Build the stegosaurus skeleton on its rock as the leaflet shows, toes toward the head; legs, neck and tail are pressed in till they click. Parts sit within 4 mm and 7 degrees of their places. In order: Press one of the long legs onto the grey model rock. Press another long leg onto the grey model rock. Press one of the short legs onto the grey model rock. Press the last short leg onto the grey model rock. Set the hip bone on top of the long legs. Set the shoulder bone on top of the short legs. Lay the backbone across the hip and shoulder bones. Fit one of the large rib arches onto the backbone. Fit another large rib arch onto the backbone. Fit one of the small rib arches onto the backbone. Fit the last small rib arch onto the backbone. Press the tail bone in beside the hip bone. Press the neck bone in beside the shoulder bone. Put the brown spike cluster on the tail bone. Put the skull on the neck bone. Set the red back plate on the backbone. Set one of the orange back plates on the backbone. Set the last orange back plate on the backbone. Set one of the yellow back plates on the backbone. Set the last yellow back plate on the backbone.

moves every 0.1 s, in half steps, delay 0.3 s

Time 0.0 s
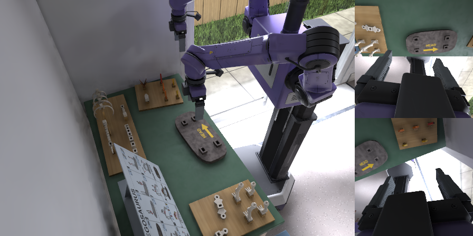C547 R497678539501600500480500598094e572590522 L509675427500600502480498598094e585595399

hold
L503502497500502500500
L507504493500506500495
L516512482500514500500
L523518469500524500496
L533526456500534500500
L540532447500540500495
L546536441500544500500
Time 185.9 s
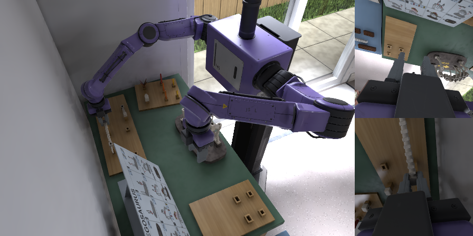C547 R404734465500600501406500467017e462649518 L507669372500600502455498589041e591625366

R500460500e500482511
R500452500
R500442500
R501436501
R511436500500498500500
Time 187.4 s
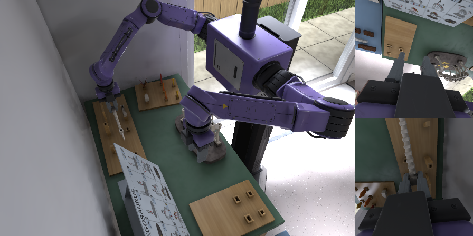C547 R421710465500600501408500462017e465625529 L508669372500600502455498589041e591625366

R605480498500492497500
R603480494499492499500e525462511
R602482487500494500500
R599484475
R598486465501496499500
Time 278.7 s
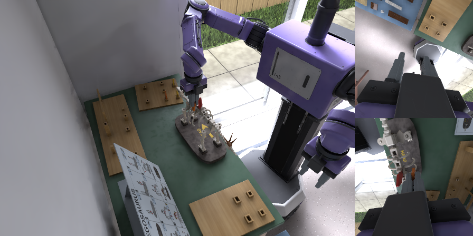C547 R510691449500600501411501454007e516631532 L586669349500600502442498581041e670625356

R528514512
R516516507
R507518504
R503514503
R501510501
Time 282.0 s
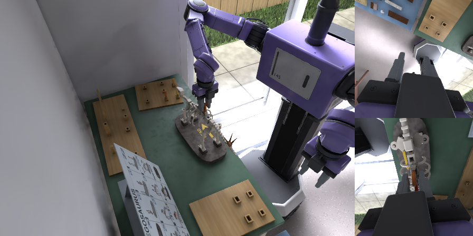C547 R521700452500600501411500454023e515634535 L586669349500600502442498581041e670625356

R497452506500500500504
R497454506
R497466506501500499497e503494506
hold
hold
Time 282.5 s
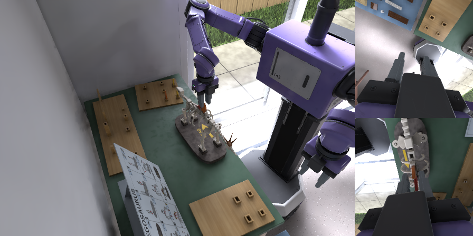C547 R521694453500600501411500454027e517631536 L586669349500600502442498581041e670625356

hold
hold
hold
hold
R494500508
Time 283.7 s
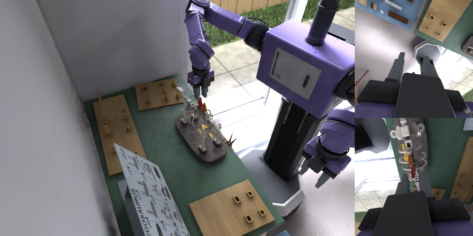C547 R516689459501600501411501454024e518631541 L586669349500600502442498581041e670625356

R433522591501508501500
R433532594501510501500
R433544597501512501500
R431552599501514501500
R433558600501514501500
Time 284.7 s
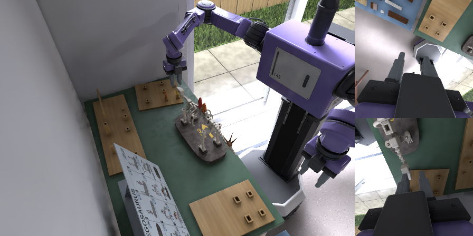C547 R490702496500600501406500466024e529650568 L586669349500600502442498581041e670625356

R457582585501512501500
R463584579501510501500
R468584570501510501500
R473582561501508501500
R481578544
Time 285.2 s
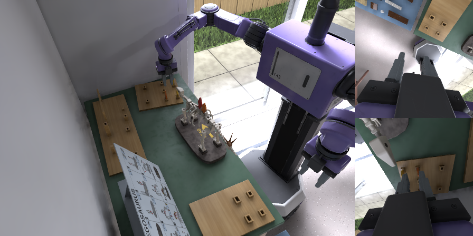C547 R480717514501600501403501475024e535657575 L586669349500600502442498581041e670625356

R487572530
R494564517
R497554508
R500546503
R501540501
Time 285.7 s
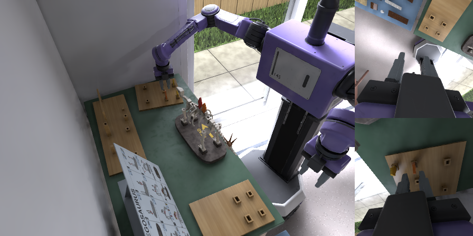C547 R475733524501600501402501479024e537660576 L586669349500600502442498581041e670625356

R500534500
R500530500
R500524500
R500516500
hold
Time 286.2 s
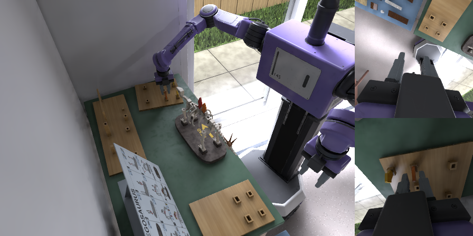C547 R475742525500600501402501479024e536659575 L586669349500600502442498581041e670625356

hold
hold
hold
R500500500500502500497
hold
R500500500500500500495
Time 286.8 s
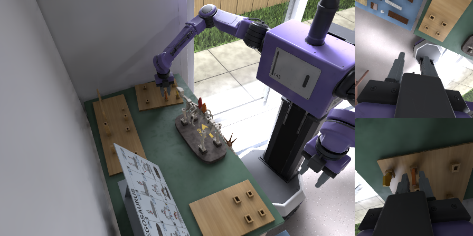C547 R475745525500600501402500479024e535659574 L586669349500600502442498581041e670625356

hold
R500500500500500500492
hold
R500500500500500500495
hold
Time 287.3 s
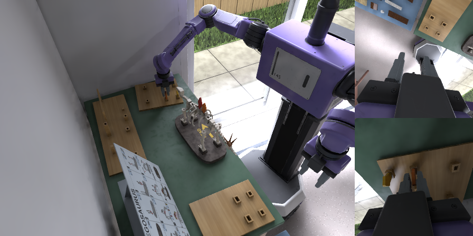C547 R475745525500600501402500479007e535659574 L586669349500600502442498581041e670625356

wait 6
R501498501
R501494501
R500488500
R500482500
R499474499
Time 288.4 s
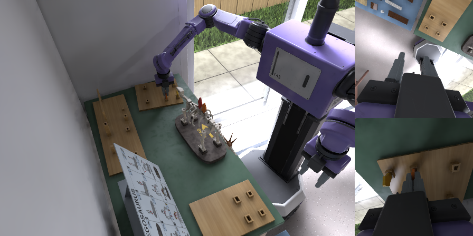C547 R475745525500600501402500479006e535659574 L586669349500600502442498581041e670625356

R500464497
R501450496
R503438492
R506426483
R509418472500498500500
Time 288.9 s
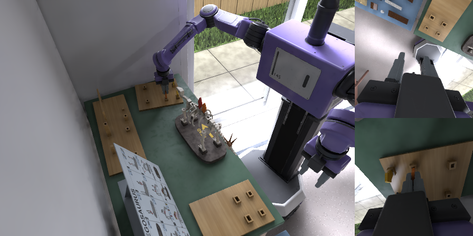C547 R475740524500600501402500479006e536659575 L586669349500600502442498581041e670625356

R514412458500494500500
R520410446501490499500
R525410434501486499500
R529410427500484497500
R532412421499482499500
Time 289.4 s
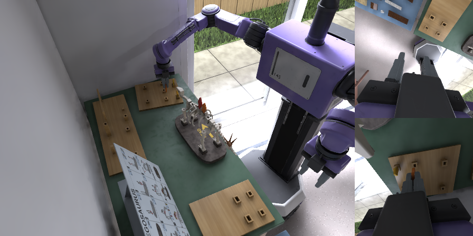C547 R477725520499600501403500478006e537660576 L586669349500600502442498581041e670625356

R535416418499482499500
R540426418500484500500
R547436417500486500500
R557452416500488500500
R567464414500488500500e472470463
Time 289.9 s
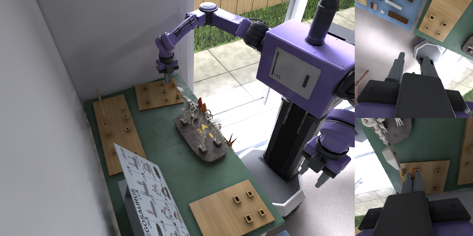C547 R483707505500600501406500467006e533654572 L586669349500600502442498581041e670625356

R571474413499488499500
R573480414499490499500
R573482414499490499500
R571486418499492499500
R568490424499492499500
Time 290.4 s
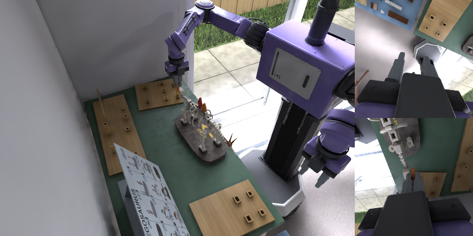C547 R495698487499600501409500459006e527647565 L586669349500600502442498581041e670625356

R561494431
R550500445500496500500e482478456
R540504458
R530510471
R521512479
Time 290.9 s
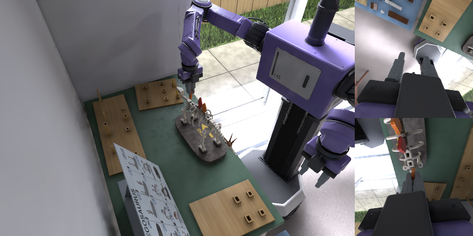C547 R509696471500600501411500454006e521638553 L586669349500600502442498581041e670625356

R513514487
R506514494
R501512499
R501508501
hold
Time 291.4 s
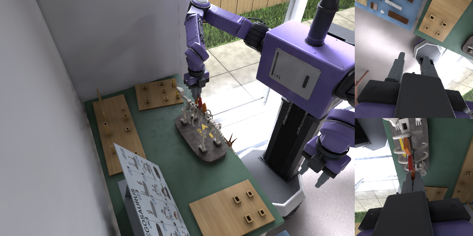C547 R513698466500600501411500454006e519638549 L586669349500600502442498581041e670625356

hold
R500500500
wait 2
R500502500
R500506500
R500510500
R499514499
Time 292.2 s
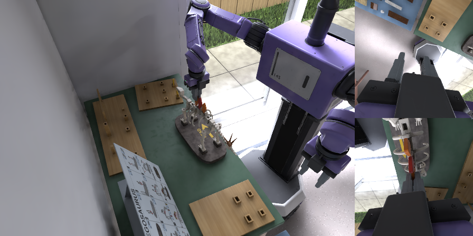C547 R513699466500600501411500454006e519638549 L586669349500600502442498581041e670625356

R499514499
R500514500
R500514500
R500518500
R500520500
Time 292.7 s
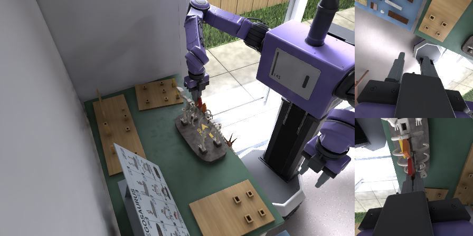C547 R513701466500600501411500454006e519638549 L586669349500600502442498581041e670625356

R500522500
hold
hold
hold
hold
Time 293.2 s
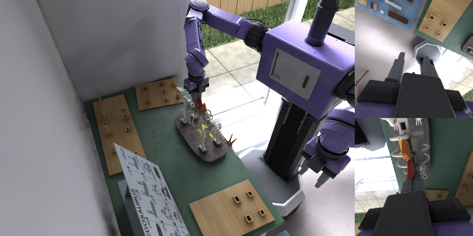C547 R513704466500600501411501454006e518639549 L586669349500600502442498581041e670625356

hold
hold
R500502500500500500508
hold
R500502500500500500514
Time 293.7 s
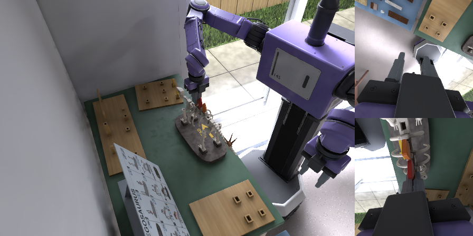C547 R513704466500600501411500454006e518639549 L586669349500600502442498581041e670625356

R500502500500500500508
hold
hold
R500498500500500500508
R500498500
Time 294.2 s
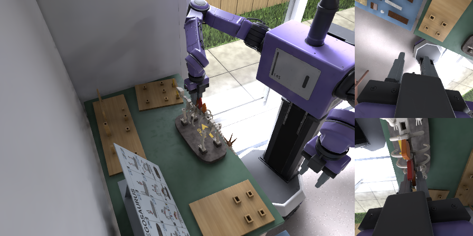C547 R513704466500600501411500454015e518639549 L586669349500600502442498581041e670625356

R500492500
R500482500
R497470503
R497460508
R494458511500500500504
R493462513
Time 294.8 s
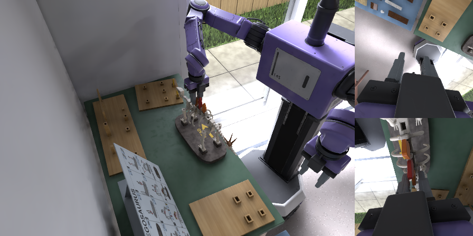C547 R513703466500600501411500454023e519638549 L586669349500600502442498581041e670625356

R493472510
R496484507500500500497
Re499506504
hold
hold
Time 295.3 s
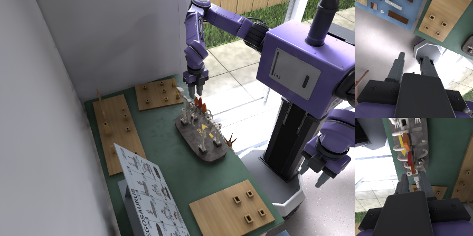C547 R512696468499600501411500453027e520637551 L586669349500600502442498581041e670625356

hold
hold
R500500500
hold
hold
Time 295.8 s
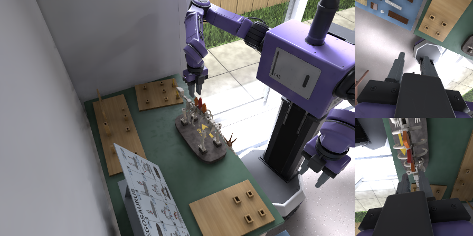C547 R512695469500600501411500453024e520638551 L586669349500600502442498581041e670625356

R494502508
R489504520501502499500
R476508541500504500500
R464510561500506500500
R453512580500508500500
R444514594500510500500
R440516601500510500500
R438518603500510500500
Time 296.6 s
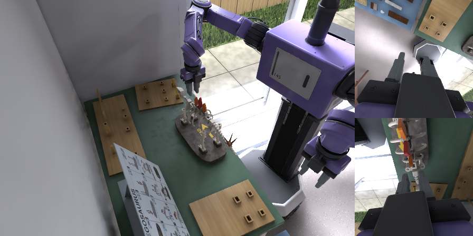C547 R508696475500600501410500455024e523642558 L586669349500600502442498581041e670625356

R441520603501510499500
R446526604503510500500
R453534609503512500500
R460540610501512501500
R470548612501512501500
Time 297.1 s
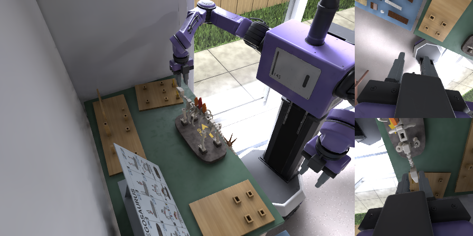C547 R496700495500600500408501462024e532652571 L586669349500600502442498581041e670625356

R477554613501512501500
R482560613503512500500
R485560613503512500500
R485562610500512500500
R488562607500510500500
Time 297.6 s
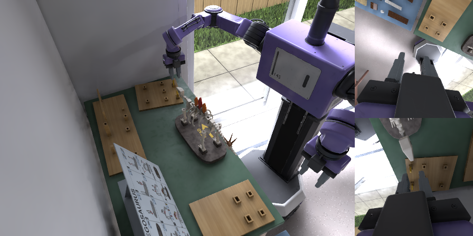C547 R489707515500600501405500469024e541662579 L586669349500600502442498581041e670625356

R491562599500508500500
R492564592501506501500
R492564583503506500500
R494564576
R495562564
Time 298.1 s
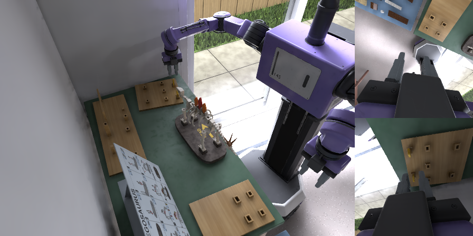C547 R487720537501600500403501476024e554673584 L586669349500600502442498581041e670625356

R498560549501502501500
R498558533
R500554520
R500550508
R500544503
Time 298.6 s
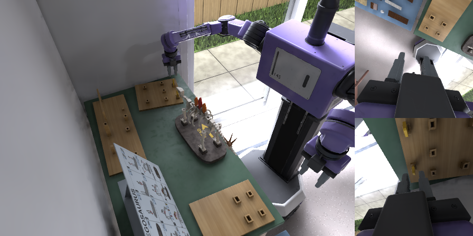C547 R485733551501600501402501479024e561678585 L586669349500600502442498581041e670625356

R500536500
R501530501
R501522501
R501514501
R500508500
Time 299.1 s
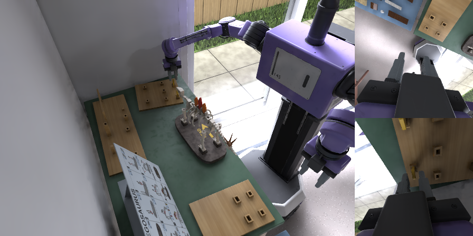C547 R485743554500600502402501479024e562681585 L586669349500600502442498581041e670625356

hold
hold
hold
R500500500500500500503
hold
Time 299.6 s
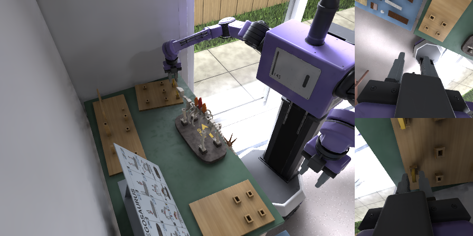C547 R485746554500600501402500479024e562681585 L586669349500600502442498581041e670625356

R500498500500500500492
hold
hold
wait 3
R500500500500500500493
hold
